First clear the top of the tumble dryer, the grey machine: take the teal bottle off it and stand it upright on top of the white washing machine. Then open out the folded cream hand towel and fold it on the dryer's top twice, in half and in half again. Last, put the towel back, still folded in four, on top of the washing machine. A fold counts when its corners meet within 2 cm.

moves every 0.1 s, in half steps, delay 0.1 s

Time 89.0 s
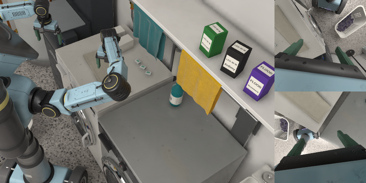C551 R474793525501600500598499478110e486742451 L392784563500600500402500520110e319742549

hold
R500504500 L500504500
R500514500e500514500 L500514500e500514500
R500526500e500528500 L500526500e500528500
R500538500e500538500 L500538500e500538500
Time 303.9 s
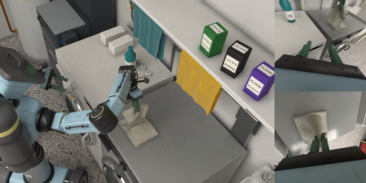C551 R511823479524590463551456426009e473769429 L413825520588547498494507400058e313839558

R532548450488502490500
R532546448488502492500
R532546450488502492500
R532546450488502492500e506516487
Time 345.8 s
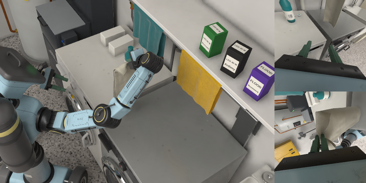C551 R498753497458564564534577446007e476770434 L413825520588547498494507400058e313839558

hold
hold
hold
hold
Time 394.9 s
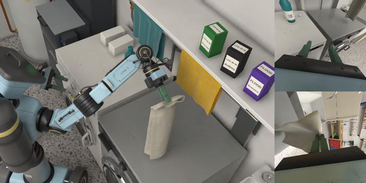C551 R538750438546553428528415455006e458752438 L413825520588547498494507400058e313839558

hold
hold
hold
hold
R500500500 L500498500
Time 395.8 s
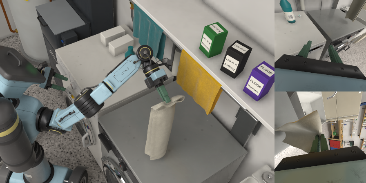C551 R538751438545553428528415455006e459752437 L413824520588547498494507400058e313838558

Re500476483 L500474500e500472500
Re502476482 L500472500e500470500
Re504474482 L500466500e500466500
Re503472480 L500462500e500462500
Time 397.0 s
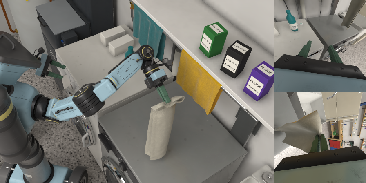C551 R538751438546552428528415456006e461734426 L413799520588547498494507400058e313814558

R499500498501500502500e507472489 L500464500e500464500
Re505476492 L500468500e500468500
Re504478492 L500472500e500472500
R498498501e504482494 L498478501e500476500
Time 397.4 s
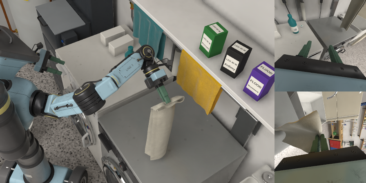C551 R538751438546553428528415455006e462728424 L413791520588547498494507400058e313806558

Re503486497 L498482501e500482500
R500498500 L500486500e500486500
hold
L500496500
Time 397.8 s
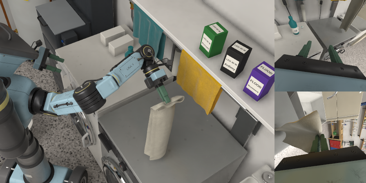C551 R538751438545553428528415455006e463725423 L413788520588547498494507400058e313802558

hold
hold
hold
hold
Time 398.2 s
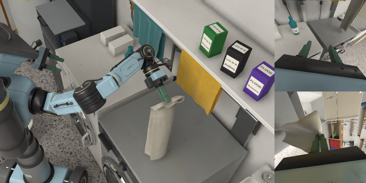C551 R538751438545553428528415455006e463725423 L413788520588547498494507400058e313801558

hold
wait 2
R487500511503500503500
R474502527508500505500
R458502541516500509500 L500500500
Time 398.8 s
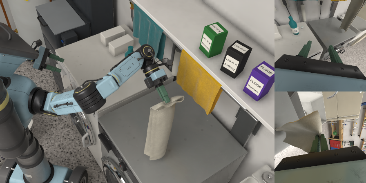C551 R537751439545554429529416454006e463725423 L413788520588547498494507400058e313801558

R447504554522500513500
R441506560525500516500
R436506564526500518500
R435506567528500519500e501494508
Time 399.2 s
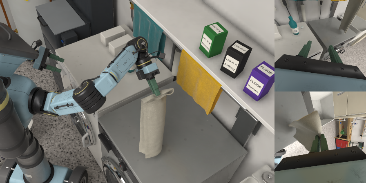C551 R528751448541566436535424445006e463725423 L413788520588547498494507400058e313801558

R433506567528500519500e496490512
R433504567528500519500e494488513
R433504567528500519500e498492511
R433504567528500519500e502496510
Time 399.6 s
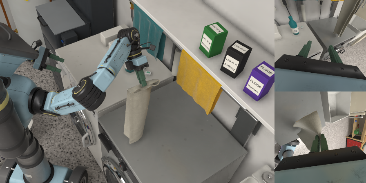C551 R513753464530583454545445430006e462723425 L413788520588547498494507400058e313801558

R435506567526500518500
R443504559523502517490
R452504550520502514500
R470508535516500509500
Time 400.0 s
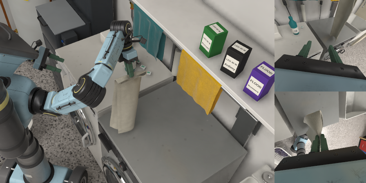C551 R499753478519594470551465421005e463722427 L413788520588547498494507400058e313801558

R484512521511500507500
R496514512
R503518508
R510518505
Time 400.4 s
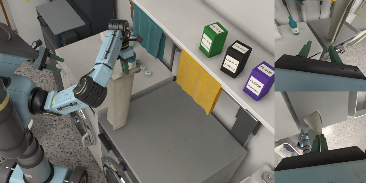C551 R495755483514596478552474419005e464723428 L413788520588547498494507400058e313801558

R516516503
R523512500
R528510500
R528510500
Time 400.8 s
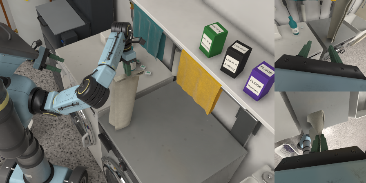C551 R498759484514596478552474419005e466725428 L413788520588547498494507400058e313801558

R528510500
R529510498
R528512494
R530514489
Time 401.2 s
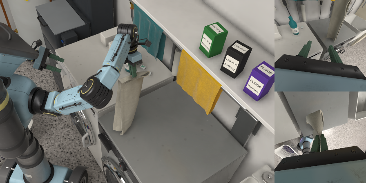C551 R504761484514596478552474419005e468727429 L413788520588547498494507400058e313801558

R532518482
R533522473
R534526466
R534526466
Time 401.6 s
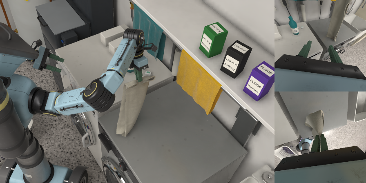C551 R511765480514596478552474419005e471730427 L413788520588547498494507400058e313801558

R532526467
R530522472e500512483
R523516476
R512508487
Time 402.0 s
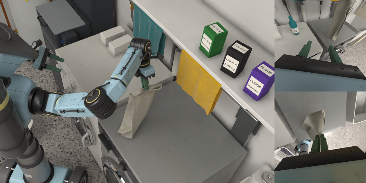C551 R518771473514597478552474419005e472734423 L413788520588547498494507400058e313801558

hold
hold
hold
hold
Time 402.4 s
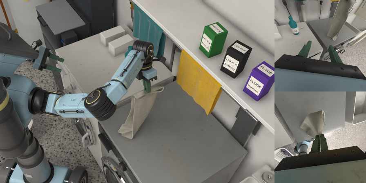C551 R520772471514596478552474419005e472735422 L413788520588547498494507400058e313801558

hold
hold
hold
hold
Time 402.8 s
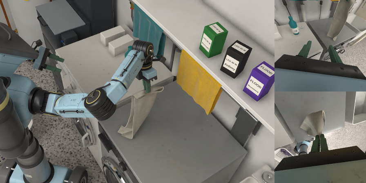C551 R520772471514596478552473419005e472735422 L413788520588547498494507400058e313801558

hold
hold
hold
hold
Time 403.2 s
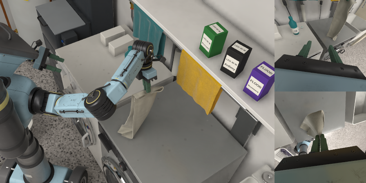C551 R520772471514596478552473419005e472735422 L413788520588547498494507400058e313801558

hold
hold
hold
hold
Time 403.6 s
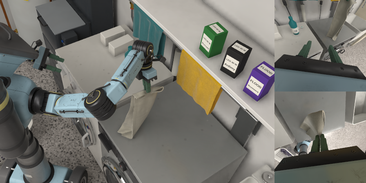C551 R520772471514596478552473419005e472735422 L413788520588547498494507400058e313801558

hold
hold
hold
hold
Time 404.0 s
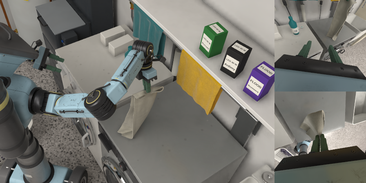C551 R520772471514596478552473419005e472735422 L413788520588547498494507400058e313801558

hold
hold
hold
hold
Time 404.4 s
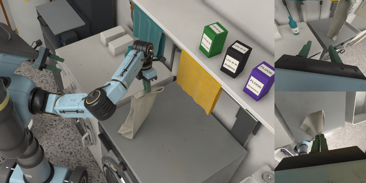C551 R520772471514596478552473419005e472735422 L413788520588547498494507400058e313801558

hold
hold
R498500501503500501500
R494494507506500504500e496496500
R490486512511500507500e492490501
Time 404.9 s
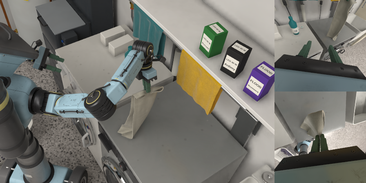C551 R520772471514597479552475418005e472735422 L413788520588547498494507400058e313801558

R482476520517500511500e490486502
R476470528525498516500e496494500
R471466532528498519500
R470464535530500519500
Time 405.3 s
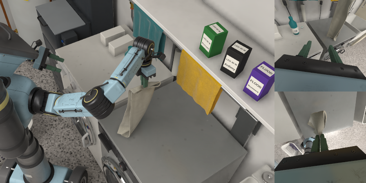C551 R516768475506599490554488417005e470733422 L413788520588547498494507400058e313801558

R470464535530500519500
R469466533531500520500
R473472531529500521500
R477476530531500520500
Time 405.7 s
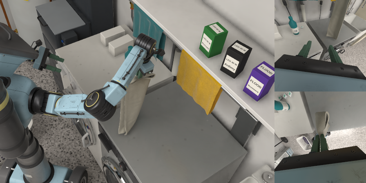C551 R509759483491598515554518418005e472735421 L413788520588547498494507400058e313801558

R479482529531500520500
R478484527531500520500
R480484527529500521500
R480484527529500521500
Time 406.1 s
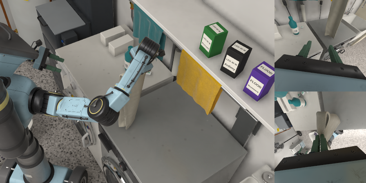C551 R504755490476590537549544425004e475741419 L413788520588547498494507400058e313801558

R481486524528500519500
R482486521525500516500
R487488516519500512500
R492492512514500508500
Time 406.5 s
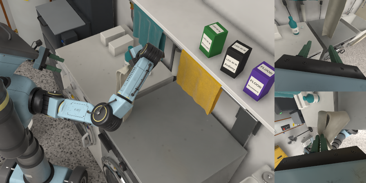C551 R501752494466579552543562434004e478748417 L413788520588547498494507400058e313801558

hold
hold
hold
hold
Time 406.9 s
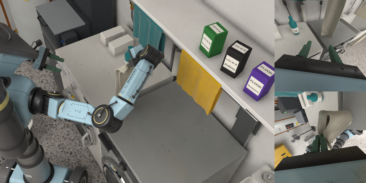C551 R500752496464574556541567438004e478750417 L413788520588547498494507400058e313801558

hold
hold
hold
hold
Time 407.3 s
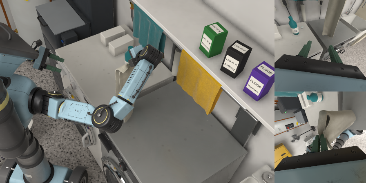C551 R500752496464574556541567438004e478750417 L413788520588547498494507400058e313801558

hold
hold
hold
hold
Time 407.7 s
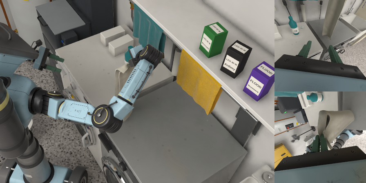C551 R500752496464574556541567438004e478750417 L413788520588547498494507400058e313801558

hold
hold
hold
hold
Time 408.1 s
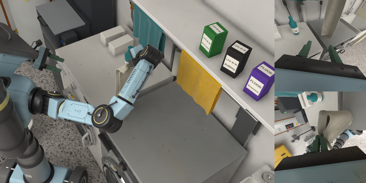C551 R500752496464574556541567438004e478750417 L413788520588547498494507400058e313801558

hold
hold
hold
hold
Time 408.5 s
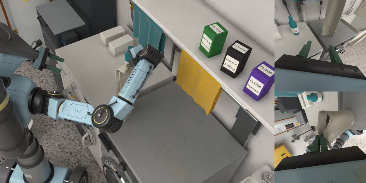C551 R500752496464574556541567438004e478750417 L413788520588547498494507400058e313801558

hold
hold
hold
hold
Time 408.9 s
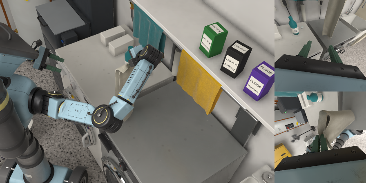C551 R500752496464574556541567438004e478750417 L413788520588547498494507400058e313801558

hold
hold
hold
hold
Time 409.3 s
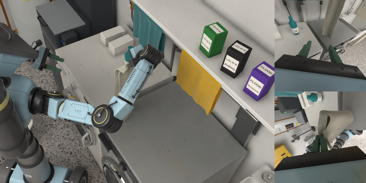C551 R500752496464574556541567438004e478750417 L413788520588547498494507400058e313801558

hold
hold
hold
hold
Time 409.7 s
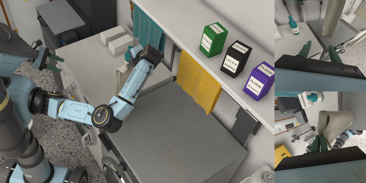C551 R500752496464574556541567438004e478750417 L413788520588547498494507400058e313801558

hold
hold
hold
hold
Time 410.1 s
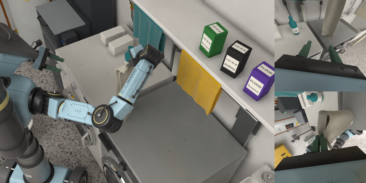C551 R500752496464574556541567438004e478750417 L413788520588547498494507400058e313801558

hold
hold
hold
hold
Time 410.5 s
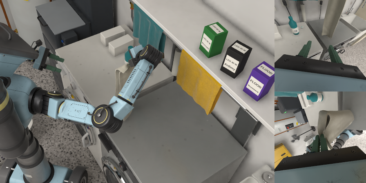C551 R500752496464574556541567438004e478750417 L413788520588547498494507400058e313801558

hold
hold
hold
hold
R507512489
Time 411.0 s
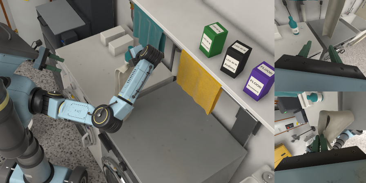C551 R500752496464574556541567438004e478750417 L413788520588547498494507400058e313801558

R513528478
R519536470
R522540466498502501500
R526542461496502500500
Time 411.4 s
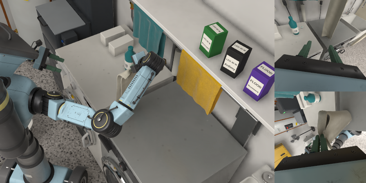C551 R503758491464574556541567438004e478754414 L413788520588547498494507400058e313801558

R530544455494500496500
R531546452492500495500
R531548452492500495500
R532548450491500493500
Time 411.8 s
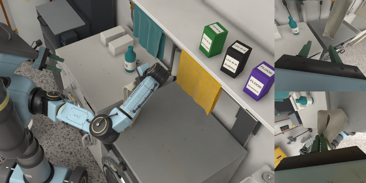C551 R509768481466578553542563434004e476757409 L413788520588547498494507400058e313801558

R534550449488500492500
R536558446486500490500
R538566441483500489500
R540570436481500488500
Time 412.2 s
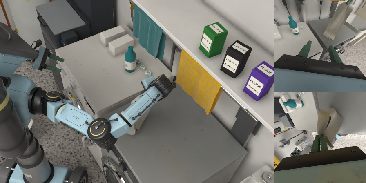C551 R517780470471584546545554429004e474759406 L413788520588547498494507400058e313801558

R542572435481500488500
R542572435481500488500
R541572438480500486500
R541572438480500486500
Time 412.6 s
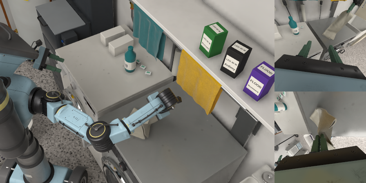C551 R526795456478591534550540423004e473761404 L413788520588547498494507400058e313801558

R540570436480500486500
R542570435480500486500
R542572435480500486500
R543570437480500486500
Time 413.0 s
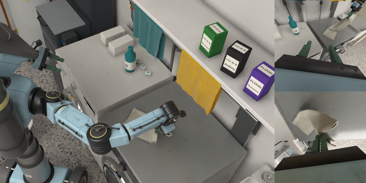C551 R534811442487597520553524419004e472763402 L413788520588547498494507400058e313801558

R541570438480500486500
R540570436480500486500
R542570435480500486500
R542568435481500488500
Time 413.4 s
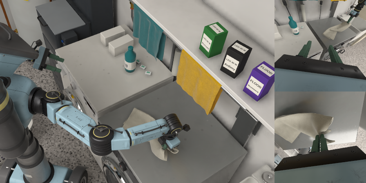C551 R542825430495600508554509416004e473766403 L413788520588547498494507400058e313801558

R541568438481502488500
R540566440481502488500
R537562444482500487500
R531554452488500490500
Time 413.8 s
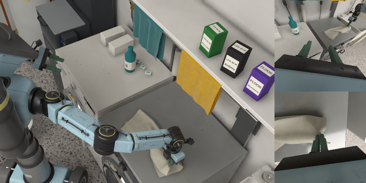C551 R552841415504600493554491416004e477771406 L413788520588547498494507400058e313801558

R526546461492500495500
R524540466494500496500
R522538468
R515530477503500501500
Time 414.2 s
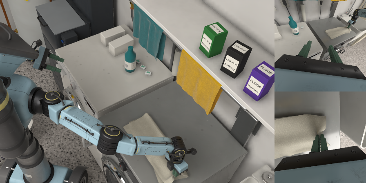C551 R557850407508599488553485417004e480777409 L413788520588547498494507400058e313801558

R507520489506500504500
R503514497508500505500
R500508500508500505500
R500504500506500504500
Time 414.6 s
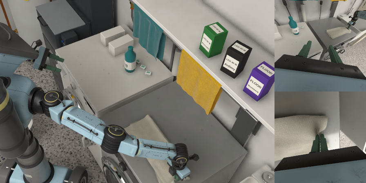C551 R559856404505600493554491416004e483783414 L413788520588547498494507400058e313801558

R500502500
hold
hold
R499488503497500499500
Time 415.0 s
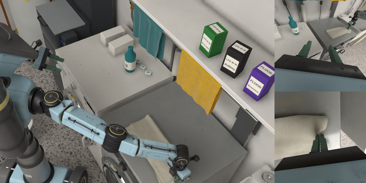C551 R559856404504600494554493416004e484784416 L413788520588547498494507400058e313801558

R498474507497500497500
R496464508497500497500
R497460510497500497500
R497460514494500496500
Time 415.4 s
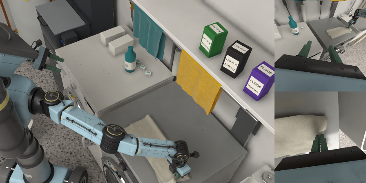C551 R558851405505600492554491416004e483780413 L413788520588547498494507400058e313801558

R496462518492500495500
R495462521492500495500
R495464521492500495500e491464493
R496470518492500495500
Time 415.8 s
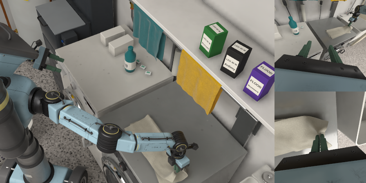C551 R557842409509599486553484417004e480773409 L413788520588547498494507400058e313801558

R497476514494500496500
R498488507
hold
R500500500
